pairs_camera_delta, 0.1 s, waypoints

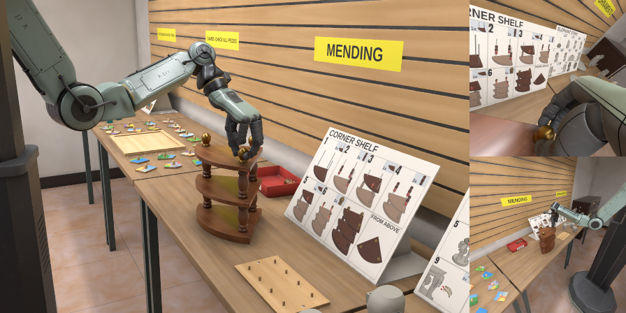R 21 -14 1181, 1 96 29, 80 17 -57, 19, tips 19 37 148, 31 74 150, 8 76 149, -13 51 67. Base. Camera 576, 0 -96 -29

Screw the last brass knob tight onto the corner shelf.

position x=+0 y=+0 z=-1 rotation rx=-0.6 ry=+4.2 rz=+1.6 grip=-15 thumb thumb_x=+2 thumb_y=+14 thumb_z=-4 index index_x=-1 index_y=-10 index_z=-3 middle middle_x=+0 middle_y=-7 middle_z=-3 ring ring_x=+0 ring_y=-1 ring_z=+1 | base forward=-1 left=+0 turn_left=+0.0
